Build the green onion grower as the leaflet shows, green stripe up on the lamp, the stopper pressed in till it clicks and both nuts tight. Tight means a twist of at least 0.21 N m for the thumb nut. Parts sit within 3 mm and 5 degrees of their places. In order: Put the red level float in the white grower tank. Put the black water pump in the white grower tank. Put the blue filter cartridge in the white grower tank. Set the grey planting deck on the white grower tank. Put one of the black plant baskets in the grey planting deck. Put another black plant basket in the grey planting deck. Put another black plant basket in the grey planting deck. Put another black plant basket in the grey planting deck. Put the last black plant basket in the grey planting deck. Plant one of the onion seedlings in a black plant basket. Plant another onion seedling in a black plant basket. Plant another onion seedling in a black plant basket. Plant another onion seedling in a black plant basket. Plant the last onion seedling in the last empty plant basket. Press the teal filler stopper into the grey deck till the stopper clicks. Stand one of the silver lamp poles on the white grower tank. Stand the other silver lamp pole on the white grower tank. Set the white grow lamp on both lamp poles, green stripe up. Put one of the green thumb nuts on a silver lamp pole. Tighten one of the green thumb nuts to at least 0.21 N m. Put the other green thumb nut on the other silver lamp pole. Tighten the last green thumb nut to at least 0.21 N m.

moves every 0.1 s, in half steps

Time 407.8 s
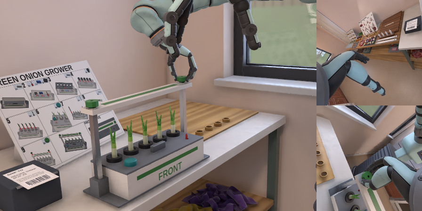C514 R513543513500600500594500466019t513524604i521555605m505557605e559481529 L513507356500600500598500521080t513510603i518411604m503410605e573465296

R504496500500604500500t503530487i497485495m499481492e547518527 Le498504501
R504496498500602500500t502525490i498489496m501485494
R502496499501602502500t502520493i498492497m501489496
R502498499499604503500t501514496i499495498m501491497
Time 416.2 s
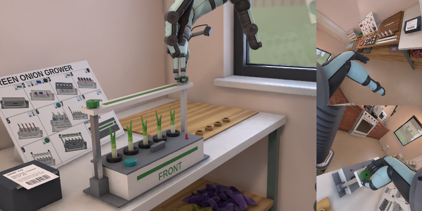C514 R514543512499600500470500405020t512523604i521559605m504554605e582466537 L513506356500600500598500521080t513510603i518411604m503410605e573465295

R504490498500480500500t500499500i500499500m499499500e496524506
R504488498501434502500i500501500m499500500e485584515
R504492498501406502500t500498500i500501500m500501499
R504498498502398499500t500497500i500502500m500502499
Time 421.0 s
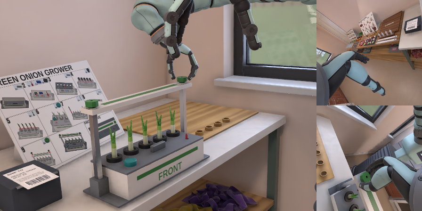C514 R513542512499600499599500486035t513515604i520563605m505563605e558481529 L513507356500600500598500521080t513510603i518411604m503410605e573466295

R504498498502394499500
R504498498502394499500
R504500500502396499500
R504502500502410499500
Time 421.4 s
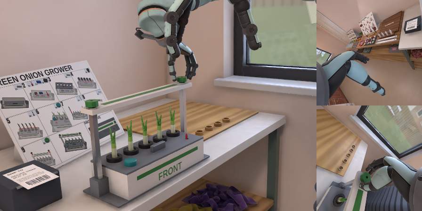C514 R513542512501600499579500562035t513515604i520563605m505563605e557475527 L513507356500600500598500521080t513510603i518411604m503410605e573466296

R505502498502450499500
R504498498500486500500
hold
hold
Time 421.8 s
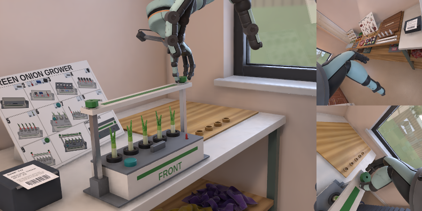C514 R513543512501600500563500578035t513515604i520563605m505563605e558474528 L513507356500600500598500521080t513510603i518411604m503410605e573466296

hold
R504498498501502502500t500502500i500499500m500499500
R504500498501510502500t500505500i500495500m500495500
R504498498500546500500t500505500
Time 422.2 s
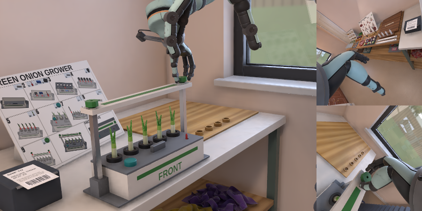C514 R513543512500600500566500575032t513517605i520562605m505562605e558474528 L513507356500600500598500521080t513510603i518411604m503410605e573466296

R502498499500582500500t500505500i500495500m500495500
R500498500500598500500t500499500i500496500m500495500
R502498499500602500500t501511497i499496499m500495498
R504498498500602500500t502526491i498489497m500489495
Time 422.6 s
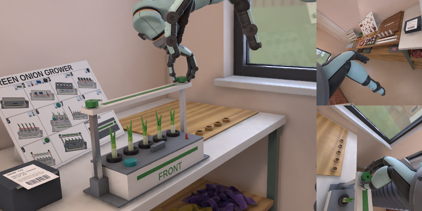C514 R513543512500600500599500514024t513519604i520557605m505556605e556479527 L513507356500600500598500521080t513510603i518411604m503410605e573466296

R504496500498602501500t505539481i497483493m499484491
R504496500499602503500i498482493m499483492
R504496500501602502500t507537481i498479492m499481491e544526524
R504494500500604500500t506535482m500482492
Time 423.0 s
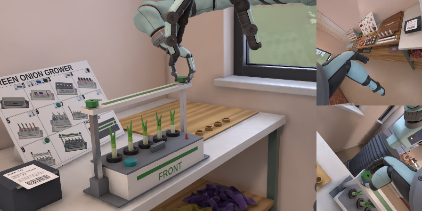C514 R514544512500600500580500440019t511524603i521556605m504555604e563485532 L513507356500600500598500521080t513510603i518411604m503410605e573465295

R504494500498604501500t506533484i496481493m501484493
R504496500499602503500t506528488i495485495m502488495
R504494500501600502500t506522492i496488497m501491497
R504494500501596502500t505517495i498490498m501493498e559434515 L504496498
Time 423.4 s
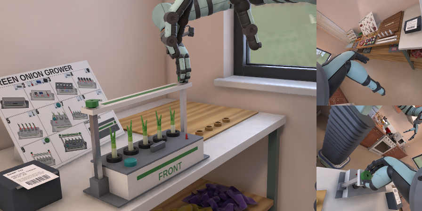C514 R514543512500600500513500401020t512524604i521557605m504555604e577482538 L513507356500600500598500521080t513510603i518411604m503410605e573465295

R505494498499588503500t503513496i498492498m501495498e540392496
R505492496499562503500t501506499i499496499m500497499
R505490496t499500500i500499500m499499500
R503490497501476502500t499499500i500500499m499500500e499528507
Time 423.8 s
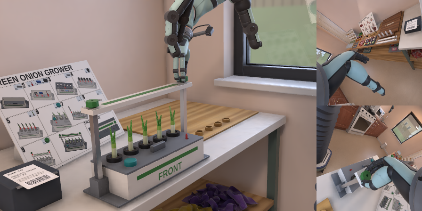C514 R514543512499600500468500405022t512522604i521558606m504556605e582464536 L513506356500600500598500521080t513510603i518411604m503410605e573466296

R504490498500430500500i500501499m500501499
R504494500502406499500t500499499i500502499m500502499
R504498498502398499500t500497499i500503500m500504499
R501498497502394499500t501493500i499506500m501507500
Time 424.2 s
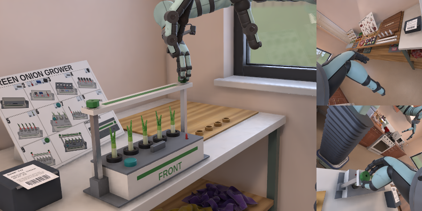C514 R514542512499600499530499405027t512521604i521561605m504559604e574482537 L513506357500600500598500521080t513510603i518411604m503410605e573466296

R500496496503394501500t501494501m501507501
R502494495503394501500t501497501i499503500m501505501
R505494496502394499500i500499500m501500500
R505496498502394499500
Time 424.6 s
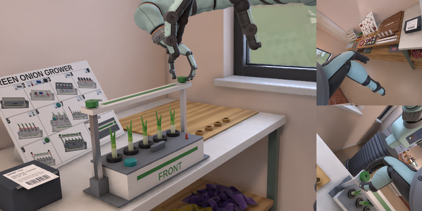C514 R514542512500600499589500455037t513515604i520565605m505565605e561484531 L513507356500600500598500521080t513510603i518411604m503410605e573466295

R504496498503394501500i500498500m500498500
R502496499503394501500
R504496498502394499500
R504500498502396499500
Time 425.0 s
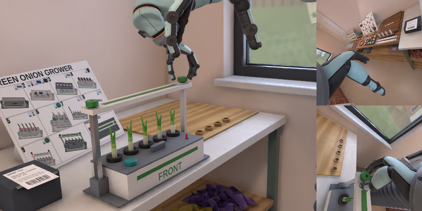C514 R513542512500600499594500533035t513516604i520563605m505563605e556477527 L513507356500600500598500521080t513510603i518411604m503410605e573465296

R504502498502396499500
R504502498502424499500
R504498498500468500500
hold
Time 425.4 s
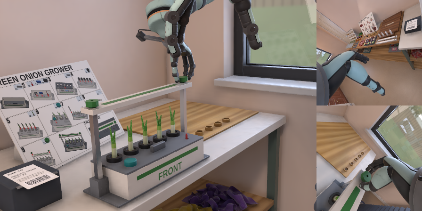C514 R513543512501600500563500578035t513516604i520563605m505563605e558474528 L513506356500600500598500521080t513510603i518411604m503410605e573466296

R502498499
hold
hold
R504498498
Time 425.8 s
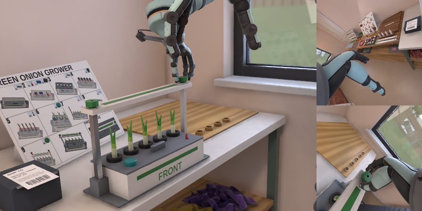C514 R513543512501600500563500578035t513516604i520563605m505563605e558474528 L513507356500600500598500521080t513510603i518411604m503410605e573466296

R504498500t500503500i500498500m500497500
Rt500508500i500492500m500492500
Rt500504500i500496500m500496500
Rt501508499i500496500m500497499
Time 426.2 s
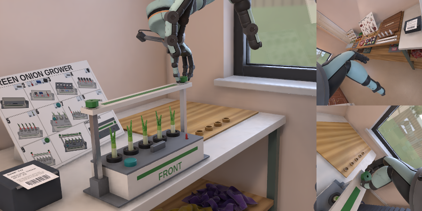C514 R513543513501600500563500577025t513520605i520558605m505558605e558474528 L513506356500600500598500521080t513510603i518411604m503410605e573466296

Rt501517495i499493498m500493497
hold
R504496498500504500500t501517495i499492498m500492497
R504498500500526500500t502517494i499492498m500492497
R504498500501548502500t502520494i499490498m500490497
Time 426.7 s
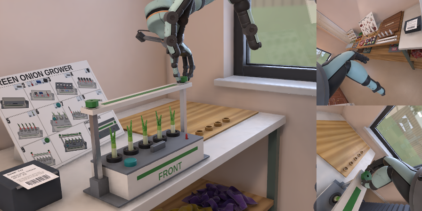C514 R513543512501600500570500572022t512523604i520557605m505557604e557475528 L513507356500600500598500521080t513510603i518411604m503410605e573466296

R504498500500558500500t503521493i499489497m499489497
R503498501500562500500t503524491i498488497m499488496
R502498499500562500500t504527489i498487496m499487495
R504498498500560500500
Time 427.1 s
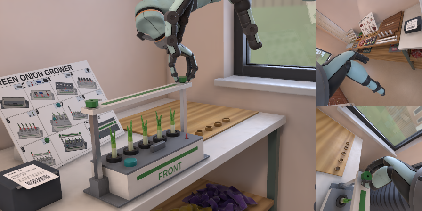C514 R513543513500600500594500533021t512523604i520557605m505556605e556478527 L513507356500600500598500521080t513510603i518411604m503410605e573466296

R504498500500560500500
R503498501501558502500
R502498499501558502500
R502498499500560500500
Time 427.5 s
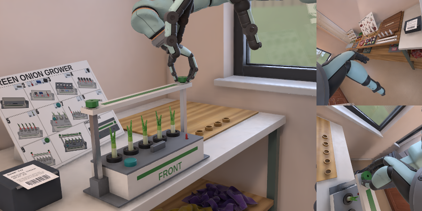C514 R514543513500600500599500488021t512523604i520557605m505556605e557481528 L513507356500600500598500521080t513510603i518411604m503410605e573466296

R504498500498560501500
R504498500498560501500
R504496500500560500500
R504496500501560502500e531514517
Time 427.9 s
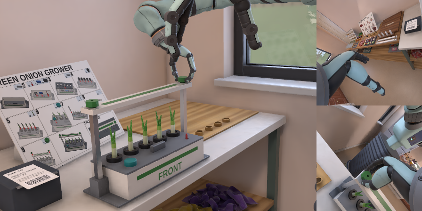C514 R514543513500600499583499444020t512523604i520557605m505556605e562483531 L513507356500600500598500521080t513510603i518411604m503410605e573466296

R504496500501560502500 Le499496503
R504496498501560502500
R502496499499560503500t506527489i498486495
R504496498498558501500
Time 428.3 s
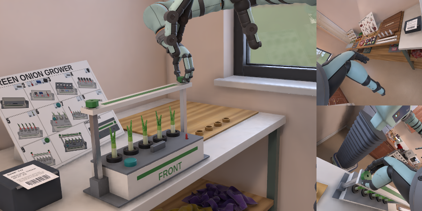C514 R514543513500600500549500413020t512523604i521557605m505556605e570484535 L513506356500600500598500521080t513510603i518411604m503410605e573465296

R504496498500560500500
R504496498501560502500
R504496498501560502500
R504496498501560502500
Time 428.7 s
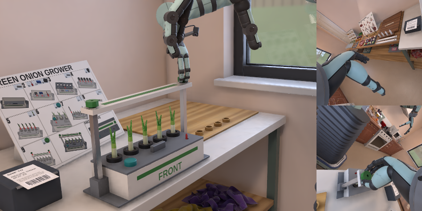C514 R514543512500600500505500400020t513523604i521557605m505556605e578477538 L513507356500600500598500521080t513510603i518411604m503410605e573465296

R504496498499560503500
R504496498499554503500
R504496498501534502500
hold
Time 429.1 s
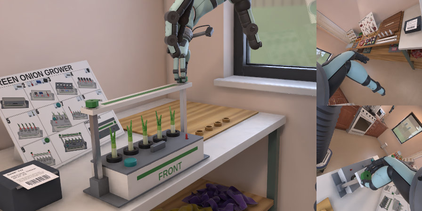C514 R514543512499600500467500406020t513523604i521557605m505556605e582464536 L513506356500600500598500521080t513510603i518411604m503410605e573465296

R504496498
hold
Rt503521493i497489497m500491497
Rt501507498i499496499m500497499
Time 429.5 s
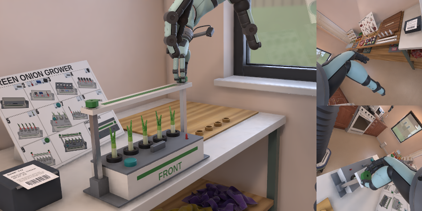C514 R514543512499600500467500406021t513523604i520557605m505556605e582463536 L513507356500600500598500521080t513510603i518411604m503410605e573465296

Rt500499500i500501500m500501500
Rt500499500i501501500m500501500
Rt500499500i500502500m500502500
Rt500498500i500502500m500502500
Rt500494500i500506500m500506500
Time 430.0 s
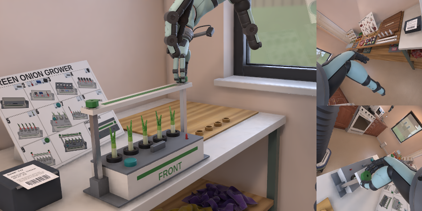C514 R514543512499600500467500406027t513520604i521560605m505559605e582463536 L513507356500600500598500521080t513510603i518411604m503410605e573465296

Rt500492500i500506500m500507500
Rt500494500i499504500m500504500
Rt500497500i499501500m501502500
hold
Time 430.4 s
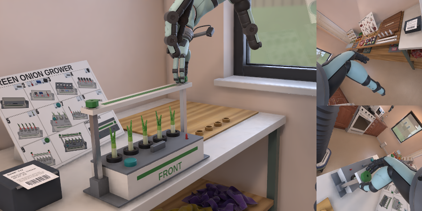C514 R514543512499600500467500406038t513514604i520565605m505564605e582463536 L513507356500600500598500521080t513510603i518411604m503410605e573465296

R504490498
R505486498499494498500
R505488498499462498500
R504494498500426500500
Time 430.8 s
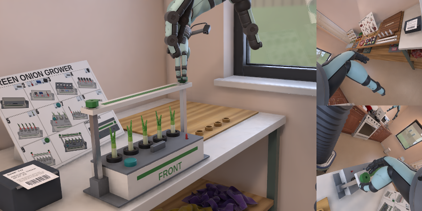C514 R515541512499600499487499401038t513514604i520565605m506565605e582467537 L513506356500600500598500521080t513510603i518411604m503410605e573465296

R503500501500408500500
R499500498502402499500
R499496494502400499500
R501494493502400499500
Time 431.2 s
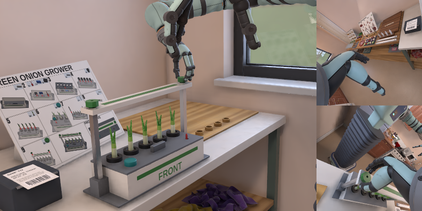C514 R514542513499600499558499418038t513514604i520565605m506565605e570484535 L513507357500600500598500521080t513510603i518411604m503410605e573465296

R502496495502400499500
R503496497502398499500
R503498497502398499500
R504502498502402499500
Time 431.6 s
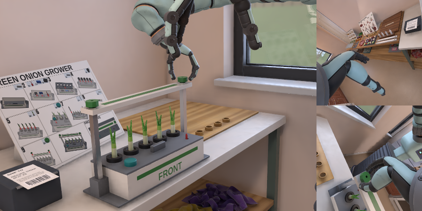C514 R514542513500600499598500481038t513514604i520565605m506565605e559482529 L513507356500600500598500521080t513510603i518411604m503410605e573465296

R504502498500434500500
R504498498500474500500
hold
R504498498
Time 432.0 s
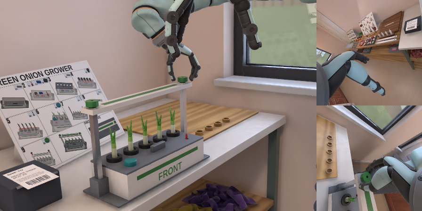C514 R514543513500600499600500502038t513514604i520565605m506565605e557480528 L513506356500600500598500521080t513510603i518411604m503410605e573465296

hold
hold
hold
R501498497t500503500i500498500m500497500
Rt500509500i500492500m500492500
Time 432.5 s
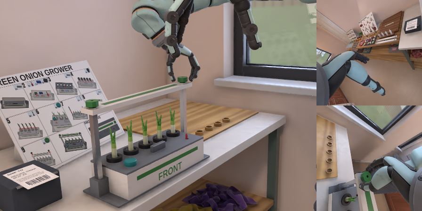C514 R514543513500600499600500502036t513515604i520564605m506563605e557481528 L513507356500600500598500521080t513510603i518411604m503410605e573465296

Rt500512500i500488500m500488500
Rt500503500i500499500m500499500
Rt501510498i499496499m499496499
Rt502521493i498492497m499492496
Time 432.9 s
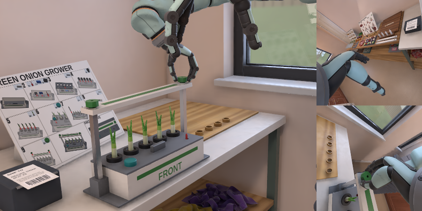C514 R514543513500600499600500502023t513522604i520558605m505558605e557481528 L513506356500600500598500521080t513510603i518411604m503410605e573465296

R503496497502504499500t503528489i498487496m499487494
R504496498500526500500t503525490
R504498498501550502500t503526490i499486496m500485494
R504498498501560502500
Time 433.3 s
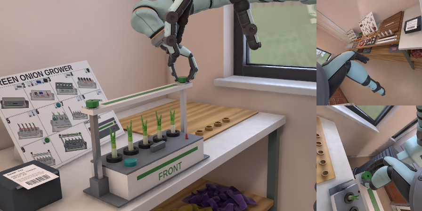C514 R514543512500600500597500476021t513524604i520556605m505557605e558482529 L513507356500600500598500521080t513510603i518411604m503410605e573465296

R504496498500562500500
R504498498500562500500
R504498498500562500500
R504498500498562501500
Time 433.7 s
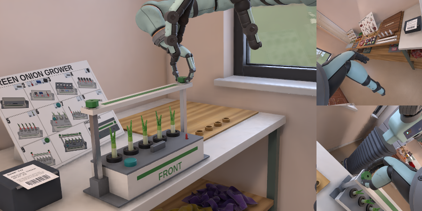C514 R514543512500600500575500434020t512523604i521556605m506557605e563485532 L513507356500600500598500521080t513510603i518411604m503410605e573465296

R504496500499562503500
R504496498501562502500
R502498499500562500500
R502498499498562501500
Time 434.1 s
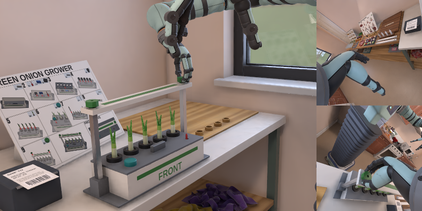C514 R514543512500600500536500407020t512523604i521555605m506557605e571484536 L513506356500600500598500521080t513510603i518411604m503410605e573465296

R504496498499562503500
R504498498501562502500
R504498498500562500500
R504496498498562501500
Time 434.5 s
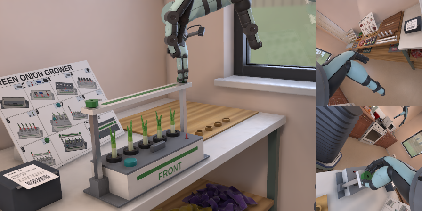C514 R514543512500600500488500401020t512523604i521555605m506557605e580477538 L513506356500600500598500521080t513510603i518411604m503410605e573465296

R504496498499558503500
R504498498501536502500
hold
hold
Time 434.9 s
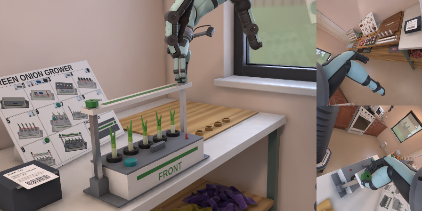C514 R514543512499600500467500406020t512523604i521555605m506557605e582465536 L513507356500600500598500521080t513510603i518411604m503410605e573465296

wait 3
Rt502514496i499494499m499493498
Rt500499500i500499500m500499500
Ri500501500m500501500
Rt500499500i500502500m500502500
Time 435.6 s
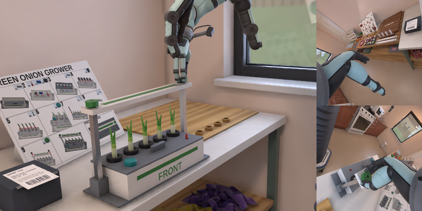C514 R514543512499600500467500405024t512521604i521557605m506559605e582464536 L513507356500600500598500521080t513510603i518411604m503410605e573465296

Rt500499500i500502500m500502500
Rt500498500i500503500m500503500
Rt500492500i499508500m500506500
Rt500493500i499507500
Ri499504500m500503500
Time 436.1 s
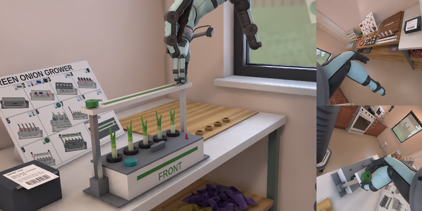C514 R514544512499600500467500405036t512515604i520564605m506564605e582465536 L513506356500600500598500521080t513510603i518411604m503410605e573465296

Rt501498500
R504492498
R503486497
R503484497500482500500e504526509
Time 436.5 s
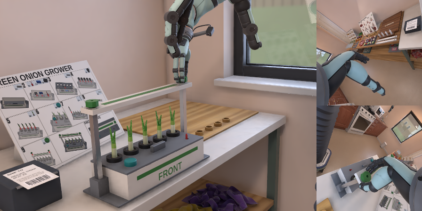C514 R514543512499600500467500406039t513514604i520565605m506565605e582463536 L513506356500600500598500521080t513510603i518411604m503410605e573465296

R504490498500452500500e503584523
R504496500500432500500
R502498499502418499500
R501498497502408499500
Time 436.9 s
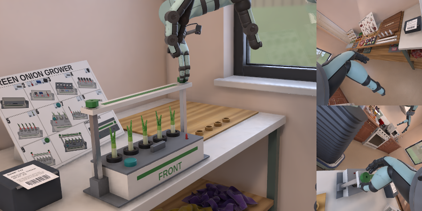C514 R515542512499600500515500401039t513513604i520565605m506565605e578480538 L513506357500600500598500521080t513510603i518411604m503410605e573465296

R502498495501402497500
R502496495501400497500
R502494495502398499500
R505494496502400499500
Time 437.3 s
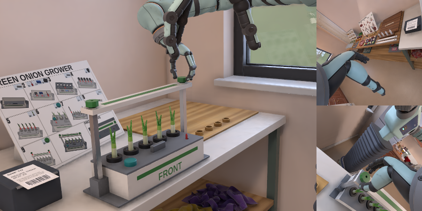C514 R514542512500600499579500438039t513513604i520565605m506565605e564485532 L513507356500600500598500521080t513510603i518411604m503410605e573465296

R505498498502400499500
R504504498502402499500
R504502498500434500500
R504498498500474500500
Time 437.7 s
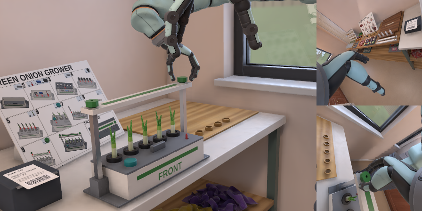C514 R514543512500600499600500499039t513513604i520565605m506565605e557481528 L513507356500600500598500521080t513510603i518411604m503410605e573465296

hold
R504498498
hold
hold
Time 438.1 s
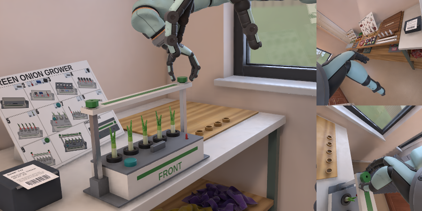C514 R514543512500600499600500502039t513513604i520565605m506565605e557481528 L513506356500600500598500521080t513510603i518411604m503410605e573465296

R501498497
Rt500503500i500498500m500497500
R502498499t500509500i500492500m500492500
Rt500512500i500488500m500488500
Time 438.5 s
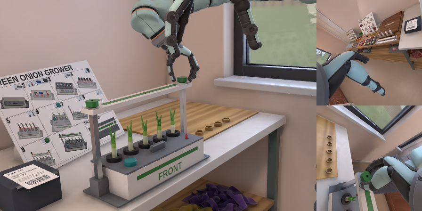C514 R513543512500600499600500502029t513518604i520560605m506560605e557481528 L513507356500600500598500521080t513510603i518411604m503410605e573465296

Rt500502500i500498500m500499500
Rt501510498i499496499m499496499
Rt502521493i499492497m499492496
R504498498500504500500t503528489i498487496m499487495
R504498498500526500500t503526490
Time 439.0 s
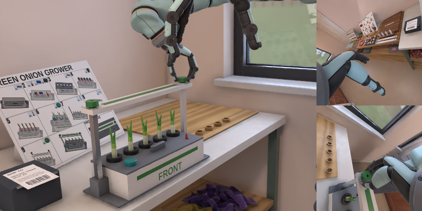C514 R513543512500600499600500500021t512523604i520557605m505557605e557481528 L513507356500600500598500521080t513510603i518411604m503410605e573465296

R504498498500550500500t503526490i498485496m500486495
R504498498500560500500
R502498499501562502500m500487495
R502498499501564502500
